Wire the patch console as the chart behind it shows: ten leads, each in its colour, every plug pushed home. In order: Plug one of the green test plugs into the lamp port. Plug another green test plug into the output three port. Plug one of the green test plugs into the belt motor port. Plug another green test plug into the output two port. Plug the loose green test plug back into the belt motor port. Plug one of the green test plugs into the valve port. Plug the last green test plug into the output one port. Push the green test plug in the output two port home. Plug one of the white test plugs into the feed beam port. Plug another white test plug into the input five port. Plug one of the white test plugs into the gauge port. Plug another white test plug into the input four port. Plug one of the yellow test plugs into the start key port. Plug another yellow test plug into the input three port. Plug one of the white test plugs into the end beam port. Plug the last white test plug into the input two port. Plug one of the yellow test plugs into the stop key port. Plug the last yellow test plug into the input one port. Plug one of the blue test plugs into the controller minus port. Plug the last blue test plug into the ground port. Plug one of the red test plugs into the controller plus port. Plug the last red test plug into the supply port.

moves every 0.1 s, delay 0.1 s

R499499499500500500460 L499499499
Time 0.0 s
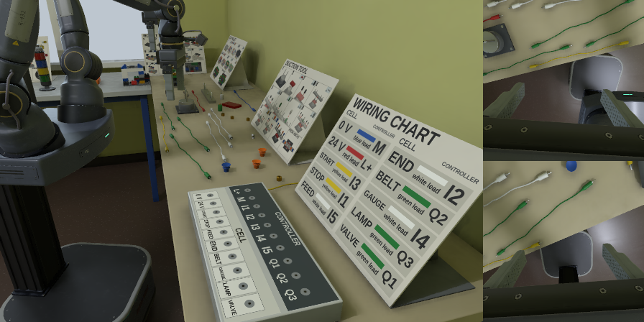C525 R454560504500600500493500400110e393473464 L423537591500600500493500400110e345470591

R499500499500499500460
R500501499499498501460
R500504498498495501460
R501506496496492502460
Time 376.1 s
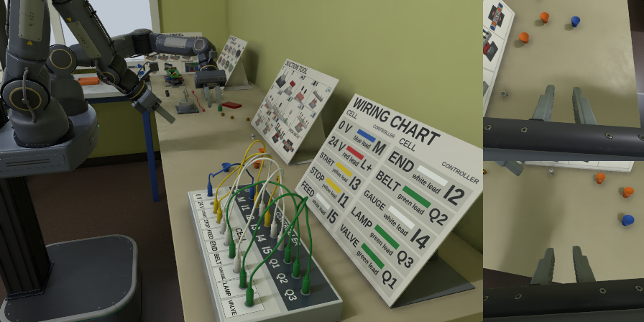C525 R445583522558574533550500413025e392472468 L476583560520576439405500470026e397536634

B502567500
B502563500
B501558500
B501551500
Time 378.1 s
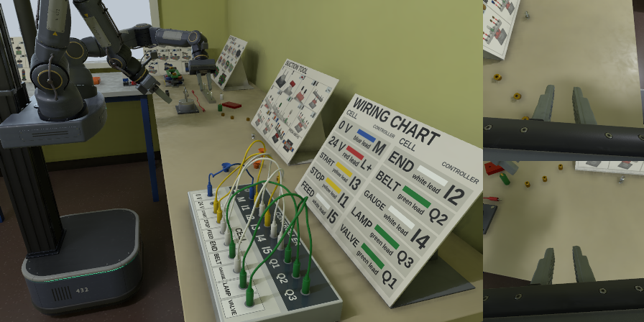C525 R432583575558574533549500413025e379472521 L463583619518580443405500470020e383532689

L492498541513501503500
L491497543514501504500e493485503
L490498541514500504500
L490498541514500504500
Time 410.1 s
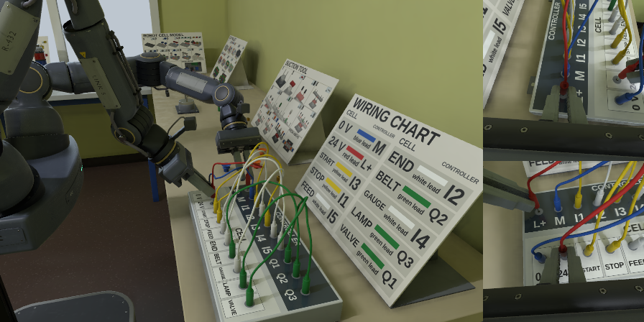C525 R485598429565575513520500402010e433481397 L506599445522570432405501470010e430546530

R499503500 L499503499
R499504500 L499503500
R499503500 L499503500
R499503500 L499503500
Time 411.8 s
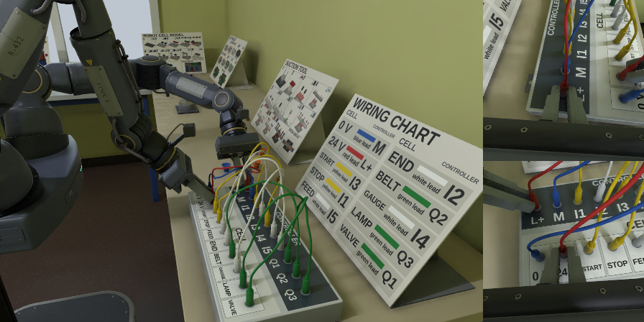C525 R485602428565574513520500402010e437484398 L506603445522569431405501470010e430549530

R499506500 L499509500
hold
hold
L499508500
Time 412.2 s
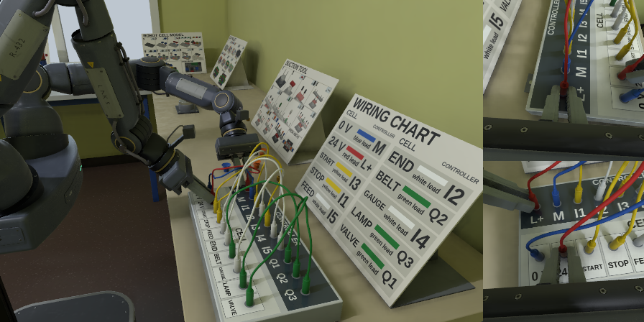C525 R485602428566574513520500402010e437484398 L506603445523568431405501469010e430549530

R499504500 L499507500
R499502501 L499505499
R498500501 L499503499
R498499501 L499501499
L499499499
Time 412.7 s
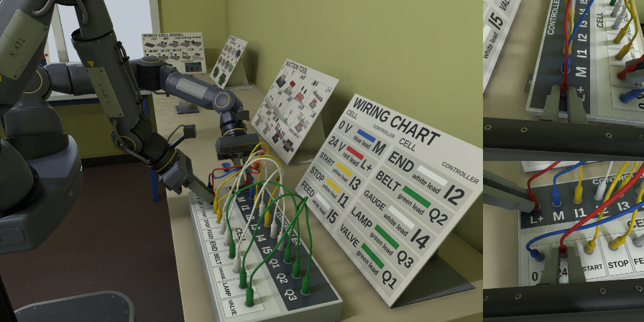C525 R485602428565575513520500402010e437484398 L506603445522569431405500470010e430549530

L499498499
R498498501 L500497500
hold
hold
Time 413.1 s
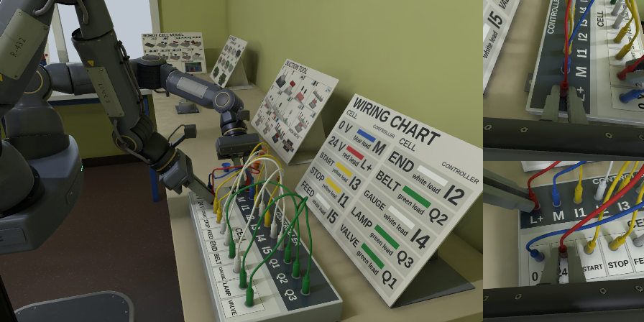C525 R485602428565575513520500402010e436484398 L506603445522570432405500470010e430548530

R498499501 L499498500
R498500501 L499499500
L500500500
R498501500 L500501500
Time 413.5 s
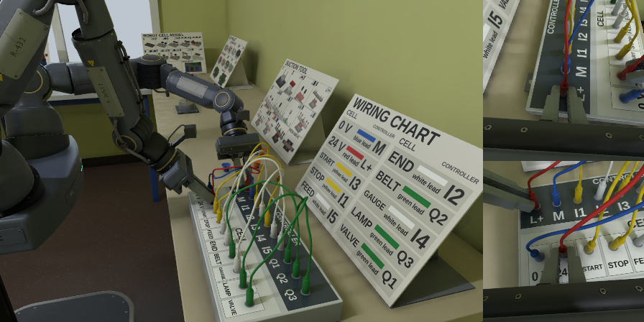C525 R485602428565575513520500402010e436484398 L506603445522570432405501470010e430548530

hold
L500501500500500500500
hold
hold
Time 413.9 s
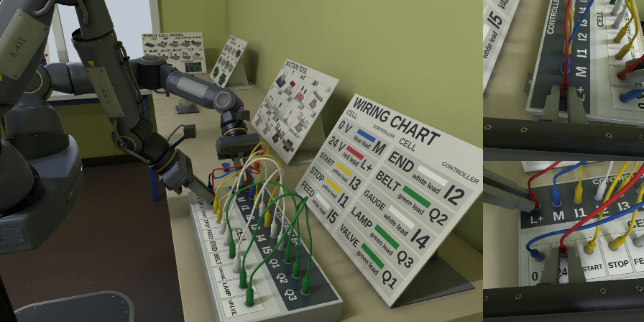C525 R485602428565575513520500402010e437484398 L506603445521570432405500470010e430548530

R498501500500500500514 L499501500500500500515
R498501500500500500512 L499501500500500500512
hold
hold
hold
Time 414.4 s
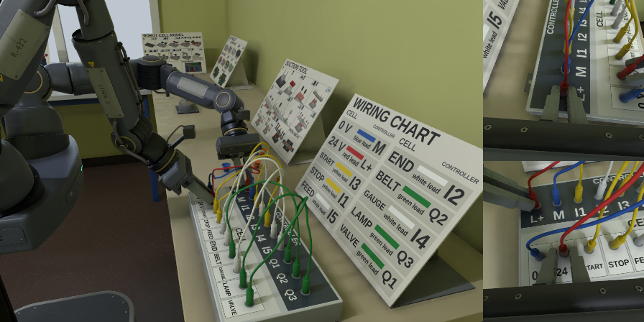C525 R485602428565575513520500402023e437484398 L506603445521570432405500470014e430548530

hold
L499500500
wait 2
R497499500 L498499502
R494499500 L497499505
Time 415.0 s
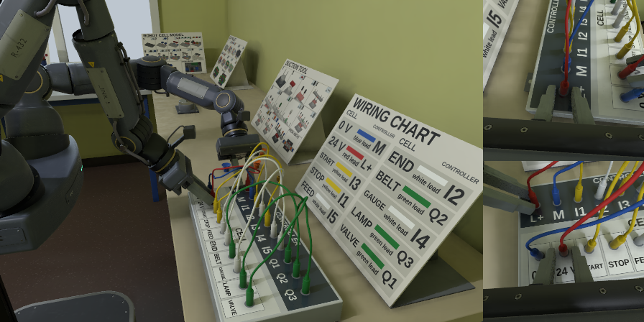C525 R485602428565575513520500402022e437484398 L506603445521570432405500470022e430548530

R490498499 L496498511
R487496497 L494497515
R483494496e494495493 L493496518
R480492496 L492496521
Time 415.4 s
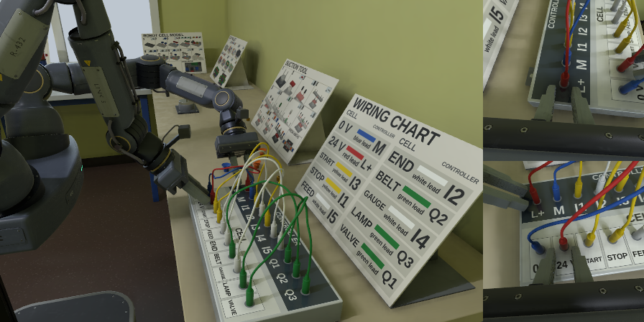C525 R480601428565575513520500402022e435483397 L504603450521570432405500470022e427548535

R481489496 L491495523
R484486497500500500504 L491492524500500500504
R486482497 L491486524e486497517
R488478497 L490481525
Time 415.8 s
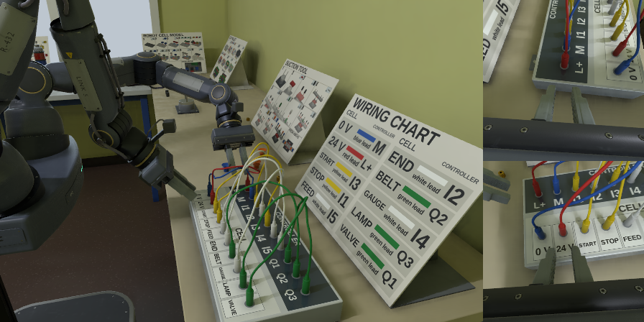C525 R474598426565575513520500402022e431479395 L501601458522570432405500470022e423546540

R488477498 L490475526
R488477498 L490471527
R489480499 L491473525
R491482499 L493477521
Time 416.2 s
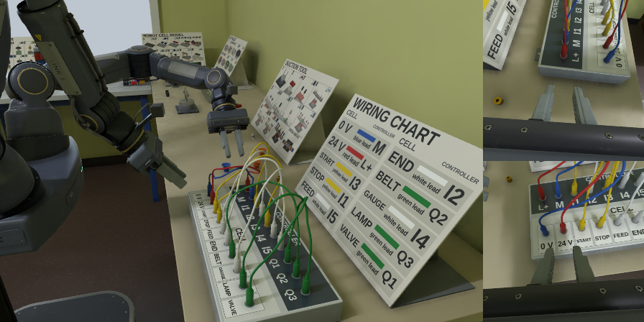C525 R469587425565575513520500402026e416471388 L497590471522570432405500470026e415540549

R493487499 L496484514
R496492499 L497489508
R498497499 L498494503
Re502498500 L499497501
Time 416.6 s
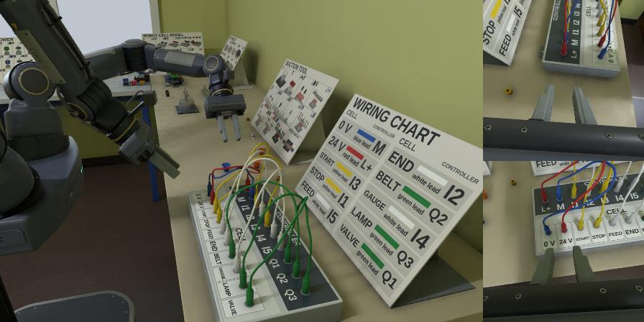C525 R466583425565575513520500402026e411469386 L495584476521570432405500470026e413538551

R499499499
hold
hold
hold
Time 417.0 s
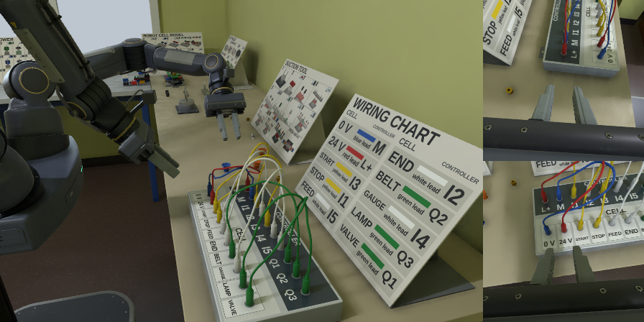C525 R466583425565575513520500402026e411469386 L495583476521570432405500470026e413537551

hold
R500499499
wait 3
R498497500500500500504 L499497501500500500504
R497494501500500500519 L499494502500500500519
R497490502 L497489505
R497487503500500500539 L495485506500500499539
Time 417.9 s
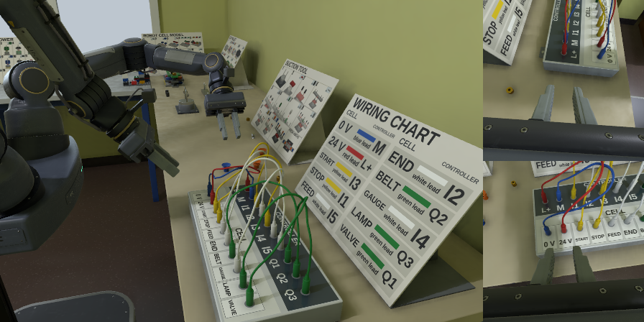C525 R466581425565575513520500402026e409468384 L495582477521570432405500470026e412536551

R496484504 L494483508e492495506
R495482504500500500540 L493483510500500500540
R495480503500500500532 L494482511500500501527
R494479503500500500532 L495481509500500500528
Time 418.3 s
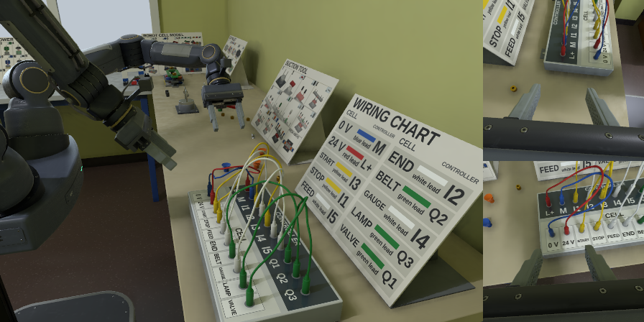C525 R465574427565575513520500402075e402466380 L493576481522570432405500470079e409533553

R494480502 L496483508
R495481502500500500514 L495486509500500500511
R496483502 L496490506
R496485502 L497493504
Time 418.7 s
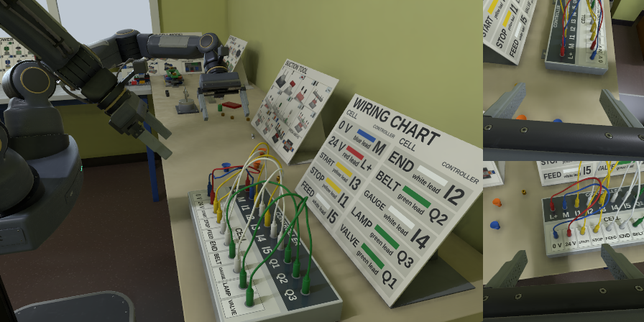C525 R463567428565575513520500402110e395466373 L491569485522570432405500470110e406530555

R496489502
R497493502
hold
hold
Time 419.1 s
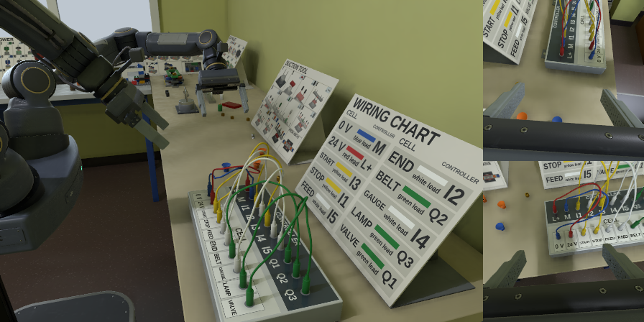C525 R462563429565575513520500402110e394467370 L491568486522570432405500470110e406530555

hold
hold
hold
hold
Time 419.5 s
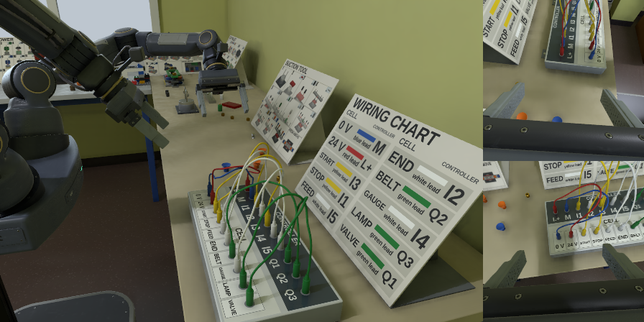C525 R462563429565575513520500402110e394467370 L491568486521570432405500470110e406530555

hold
hold
hold
hold
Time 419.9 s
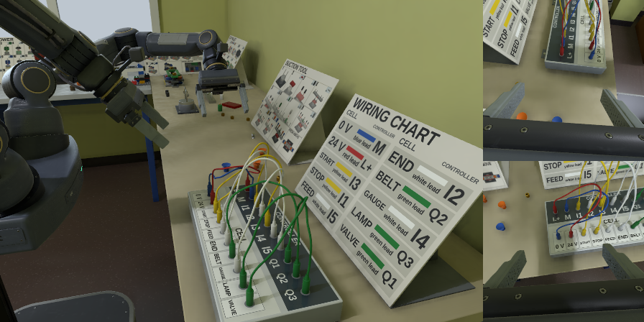C525 R462563429565575513520500402110e394467370 L491568486521570432405500470110e406530555

done
